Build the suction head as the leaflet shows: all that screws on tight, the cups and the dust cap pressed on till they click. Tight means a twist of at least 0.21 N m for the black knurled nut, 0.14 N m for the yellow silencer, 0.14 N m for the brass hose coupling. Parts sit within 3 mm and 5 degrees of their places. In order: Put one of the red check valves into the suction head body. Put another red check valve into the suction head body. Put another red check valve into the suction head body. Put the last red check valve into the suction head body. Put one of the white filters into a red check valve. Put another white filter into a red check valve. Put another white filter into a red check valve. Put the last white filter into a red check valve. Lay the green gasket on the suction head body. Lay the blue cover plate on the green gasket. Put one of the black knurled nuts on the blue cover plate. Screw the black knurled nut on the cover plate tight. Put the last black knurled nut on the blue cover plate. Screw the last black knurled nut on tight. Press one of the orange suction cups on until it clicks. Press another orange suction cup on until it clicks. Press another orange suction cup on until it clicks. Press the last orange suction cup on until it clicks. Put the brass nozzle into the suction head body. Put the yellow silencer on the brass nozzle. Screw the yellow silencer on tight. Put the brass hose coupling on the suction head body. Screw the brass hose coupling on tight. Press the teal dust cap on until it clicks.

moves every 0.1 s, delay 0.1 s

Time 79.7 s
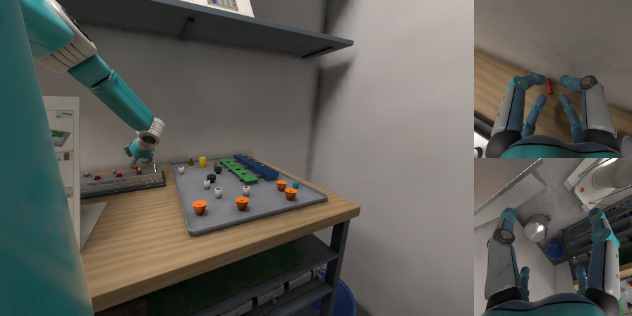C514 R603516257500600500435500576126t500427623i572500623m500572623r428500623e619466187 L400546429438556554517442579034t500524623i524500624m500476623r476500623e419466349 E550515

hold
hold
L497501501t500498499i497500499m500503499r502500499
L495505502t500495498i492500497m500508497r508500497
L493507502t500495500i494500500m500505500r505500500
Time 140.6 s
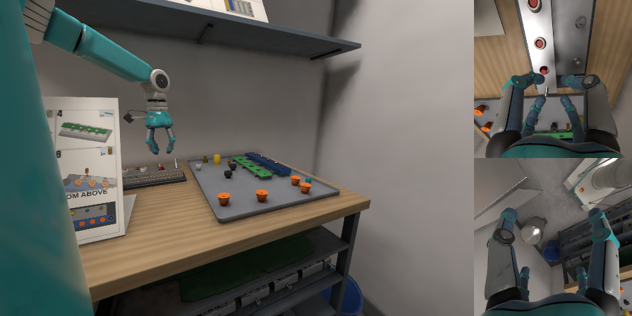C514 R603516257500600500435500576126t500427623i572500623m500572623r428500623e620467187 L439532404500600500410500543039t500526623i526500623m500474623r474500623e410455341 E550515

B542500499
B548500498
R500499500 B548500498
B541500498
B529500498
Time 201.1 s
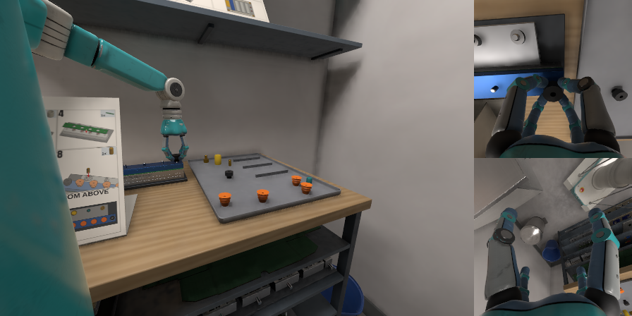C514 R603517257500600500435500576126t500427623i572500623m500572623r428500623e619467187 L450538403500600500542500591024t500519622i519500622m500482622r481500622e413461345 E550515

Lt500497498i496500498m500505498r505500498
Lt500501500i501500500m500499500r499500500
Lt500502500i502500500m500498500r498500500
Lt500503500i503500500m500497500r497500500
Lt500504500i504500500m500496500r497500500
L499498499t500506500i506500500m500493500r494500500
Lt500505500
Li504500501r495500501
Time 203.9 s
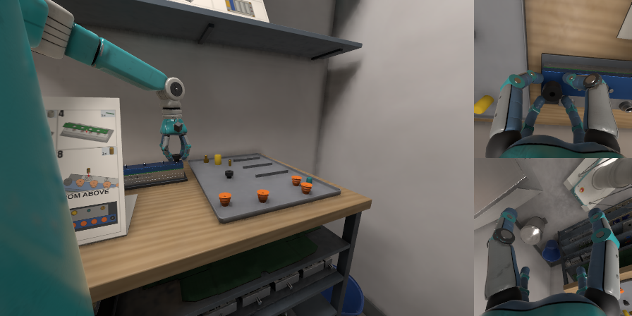C514 R603517257500600500435500576126t500427623i572500623m500572623r428500623e619467187 L450538403500600499482499402043t500529623i528500623m500472623r472500623e414460345 E550515

L499499499500442500500
L500498500500443500500
L500498500500443500500
L500498499500447499500t500497500i496500500m500503500r505500499
L499499499500467499500t500489500i488500500m500511500r512500499
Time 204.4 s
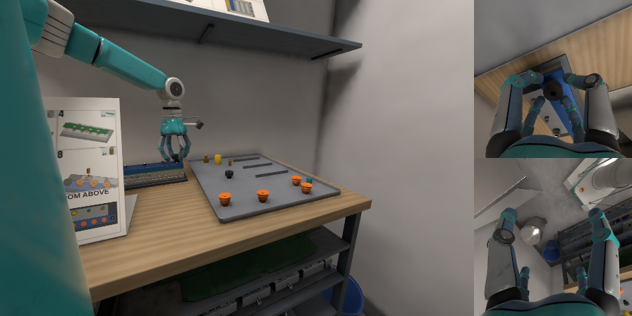C514 R603517257500600500435500576126t500427623i572500623m500572623r428500623e619467187 L450538404500600500579500438043t500529623i528500623m500472623r472500623e414460345 E550515

L499499499500488500500t500489500r512500500
Lt500498500i498500500m500502500r502500500
Lt500496498i492500496m500507497r508500497
L499498500t500491495i485500492m500514493r514500492
L499498500500504500500t500488495i482500491m500517492r518500491
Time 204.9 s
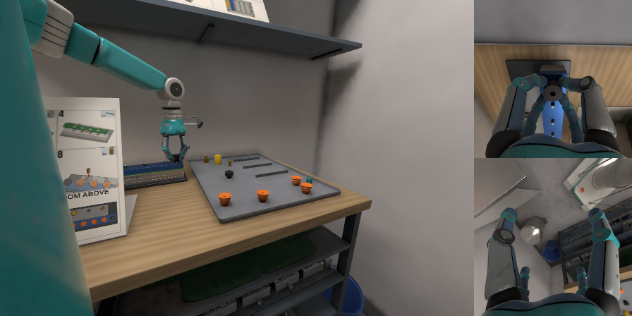C514 R603517257500600500435500576126t500427623i572500623m500572623r428500623e619467187 L450538403500600500593500464026t500520622i520500623m500480622r481500623e414460345 E550515

L499497499500524500500t500489495
L499497499500545500500
L499497500501555500500
L500497499501557500500e501498500
L500497499500558500500
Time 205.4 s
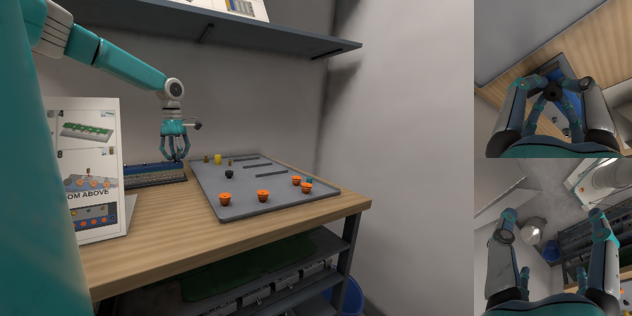C514 R603517257500600500435500576126t500427623i572500623m500572623r428500623e619467187 L450538403500600500550500414024t500519622i519500622m500482622r482500622e413460345 E550515

L500497499500558500500
L499497499501557500500i482500491m500516492r517500491
L499497499501557501500
L499497499500557501500
L499497499500557500500t500489494i481500490m500517491r518500490
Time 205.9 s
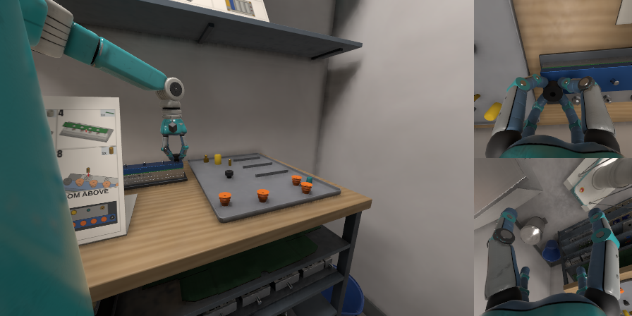C514 R603517257500600500435500576126t500427623i572500623m500572623r428500623e619467186 L450538403500600500447500415024t500519622i519500622m500481622r482500622e413460345 E550515

L499497499500557500500t500488494m500518491
L499497499501558501500
L499497499501558501500e501497500
L499497499500557500500
L499497499500557500500
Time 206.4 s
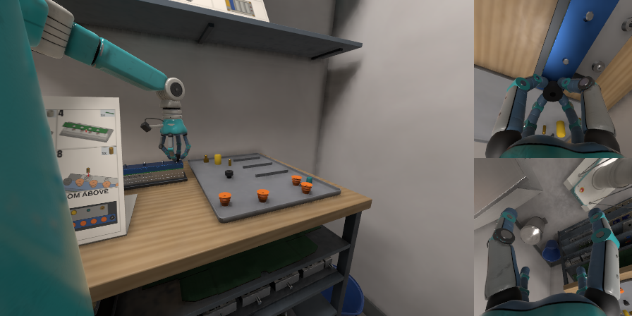C514 R603517257500600500435500576126t500427623i572500623m500572623r428500623e619467186 L450538403500600500400500508024t500519622i519500622m500481622r482500622e414460345 E550515

L499497499501558500500
L498497499501557500500
L498497499500557501500
L498497499500557501500
L498497499501557500500
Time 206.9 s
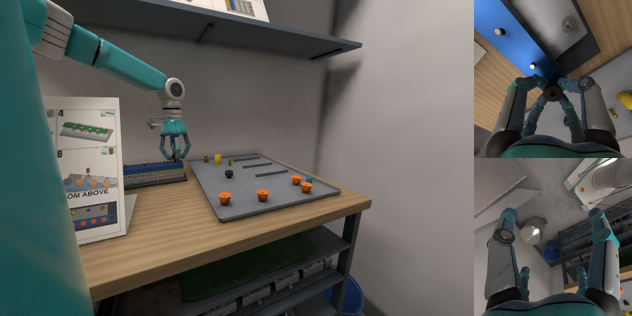C514 R603517257500600500435500576126t500427623i572500623m500572623r428500623e619467186 L450538403500600500460500592024t500519622i519500622m500481622r482500622e413461345 E550515

L498497499501557500500
L499497500501554500500
L499497500500534500500
L499497500500512500500
hold
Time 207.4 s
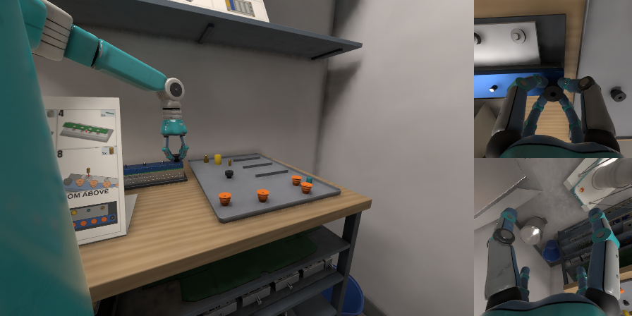C514 R603517257500600500435500576126t500427623i572500623m500572623r428500623e619467187 L450538403500600500541500591024t500519622i519500622m500482622r482500622e413461345 E550515

hold
Lt500494498i490500496m500509496r510500496
Lt500499500i499500500m500501500r501500500
Lt500501500i501500500m500499500r499500500
Lt500502500i503500500m500498500r498500500
Lt500504499i503500499m500497499r497500499
L499498499t500506500i506500500m500494500r493500500
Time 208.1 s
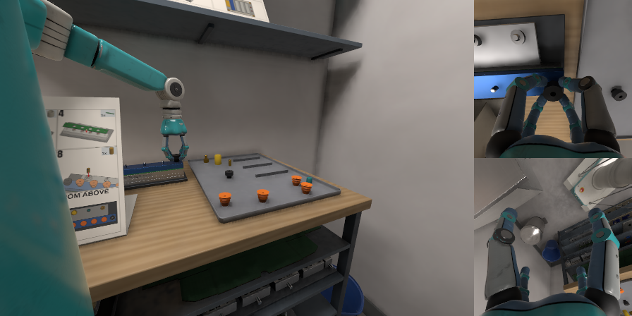C514 R603517257500600500435500576126t500427623i572500623m500572623r428500623e619467187 L450538403500600500542500591028t500521623i521500623m500479623r479500623e413461345 E550515

Li506500500m500493500r493500500
Lt500504501i505500501m500495501
Lm500497501
hold
L499498500500487500500t500501500
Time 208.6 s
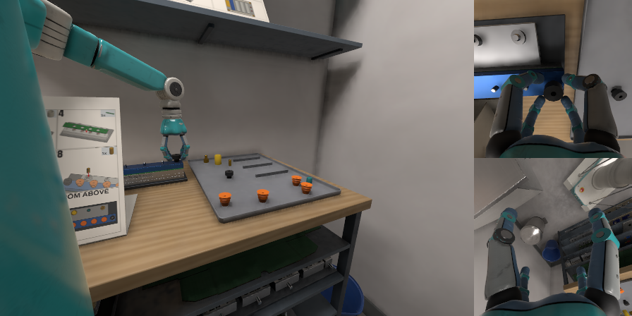C514 R603517257500600500435500576126t500427623i572500623m500572623r428500623e619467187 L450538403500600500542500591042t500528623i528500623m500472623r472500623e413461345 E550515

L499498500500464500500i501500500e502496500
L500498499500448500500
L501498499500444500500
L499499499500443500500
L499498500500443499500
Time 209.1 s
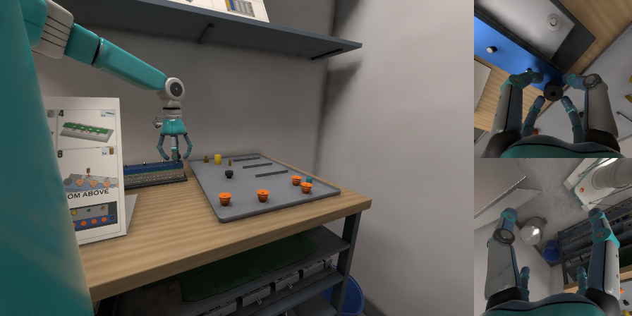C514 R603517257500600500435500576126t500427623i572500623m500572623r428500623e619467187 L450538403499600500465500594043t500528623i529500623m500472623r472500623e413460345 E550515

L499498500500443499500
L500498500500442499500
L500498499499443500500
L500498499499443500500
L499498500500443499500
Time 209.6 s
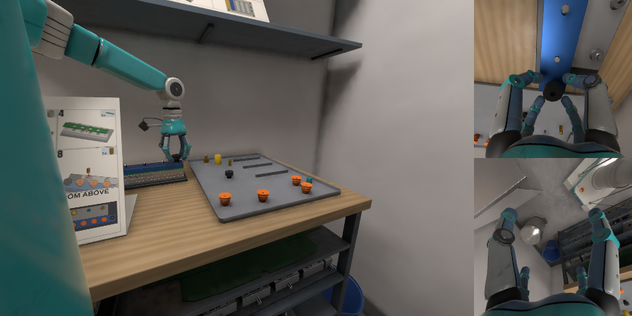C514 R603517257500600500435500576126t500427623i572500623m500572623r428500623e619467187 L450538403500600500401500513043t500528623i529500623m500472623r472500623e413460345 E550515

L499499500500442499500
L499499499500443500500e502496500
L500498499500443500500
L500497500500443499500
L499499499499442499500
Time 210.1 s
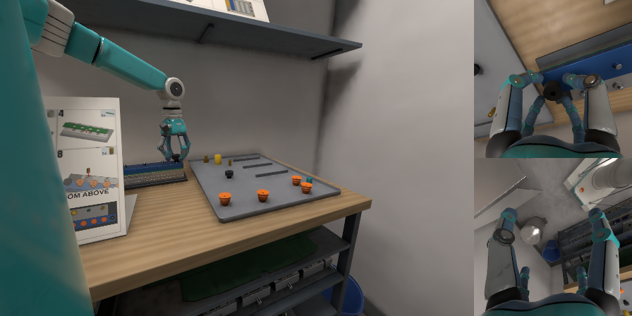C514 R603517257500600500435500576126t500427623i572500623m500572623r428500623e619467187 L450538404500600500442500419043t500528623i529500623m500472623r472500623e414459345 E550515

L499499499500442499500
L500498500500443500500
L500497500500443500500
L500498500500443499500
L499498499500443499500
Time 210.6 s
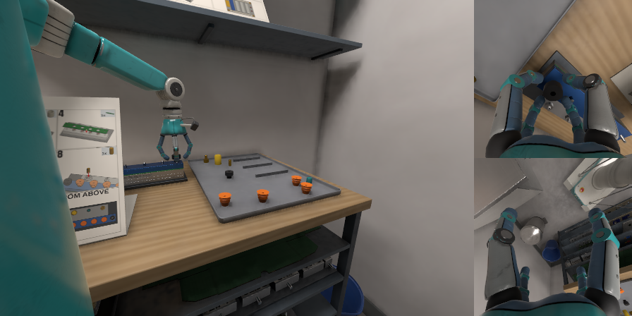C514 R603517257500600500435500576126t500427623i572500623m500572623r428500623e619467187 L450538404500600500545500411043t500528623i529500623m500472623r472500623e414460345 E550515

L499498499499443500500
L499498499500456500500t500492500i492500500m500509500r508500500
L500499500500479500500t500489500i488500500m500512500r511500500
Lt500489500i489500500m500508500r511500500
Lt500496499i494500498m500507498r506500498
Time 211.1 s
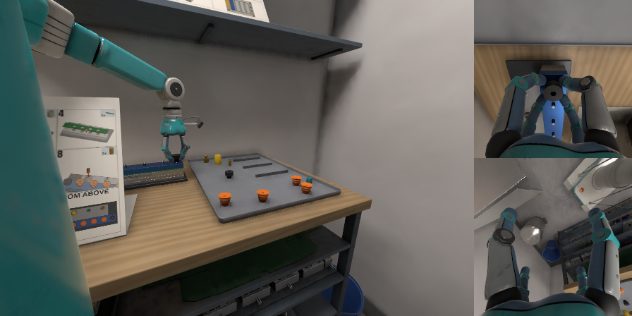C514 R603517257500600500435500576126t500427623i572500623m500572623r428500623e619467187 L450538404500600500593500464028t500521623i521500623m500479624r479500623e414460345 E550515

L499498499500500500500t500493496i489500494m500513493r511500494
Lt500487493i482500490m500521489r518500490
L499498499500513500500t500487493i481500490m500520489r518500490
L499497499501536500500
L499497499501551500500e501497500
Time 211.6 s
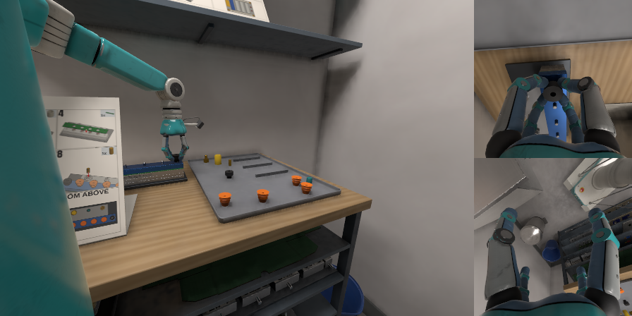C514 R603517257500600500435500576126t500427623i572500623m500572623r428500623e619467186 L450538403500600500587500450024t500519622i519500622m500482623r481500622e414460345 E550515

L499497499500556500500
L499497499500558500500r517500492
L499497499500558500500
L499497499501557501500
L499497499501557501500
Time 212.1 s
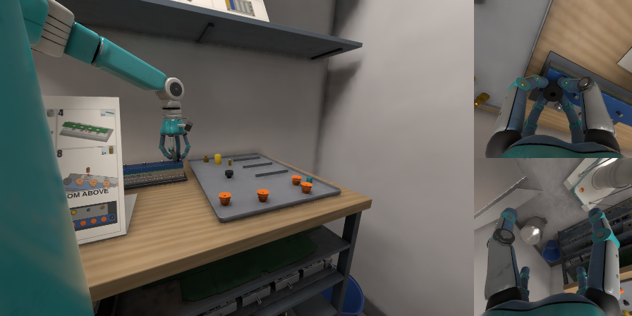C514 R603517257500600500435500576126t500427623i572500623m500572623r428500623e619467186 L450538403500600500498500400024t500519622i519500622m500481622r481500622e414459345 E550515

L499497499500557500500
L499497500500558500500
L499497499500557500500
L499497499501557501500
L499497500501558501500
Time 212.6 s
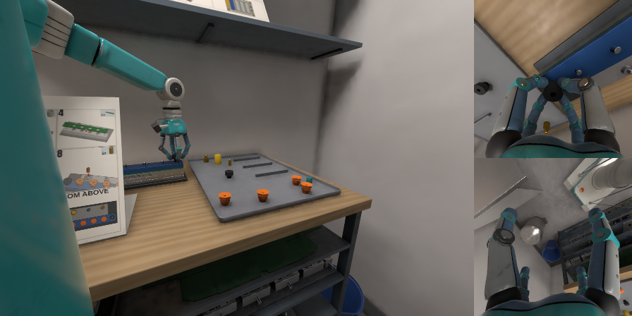C514 R603517257500600500435500576126t500427623i572500623m500572623r428500623e619467186 L450538403500600500411500455024t500519622i519500622m500481623r481500622e414460345 E550515

L499497500500558500500e501498500
L499497500500557500500
L499497500501557500500
L499497499501557500500
L499497500501558500500
